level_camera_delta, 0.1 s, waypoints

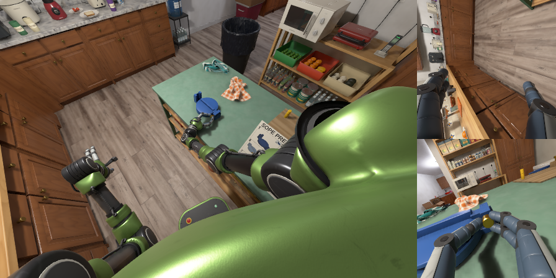R 17 771 620, 82 7 57, 54 25 -80, 9, tips 0 -13 144, 12 13 146, -12 12 145. L -543 670 257, -53 58 62, 37 82 -44, 126, tips 0 75 145, 12 -74 147, -12 -74 147. Base. Camera 818, 0 87 50, 100 0 0

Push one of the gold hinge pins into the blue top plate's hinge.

R506500504499499500491t500523489i500476488m500477488 L500500500499500500500i500500500m500500500 B500500500
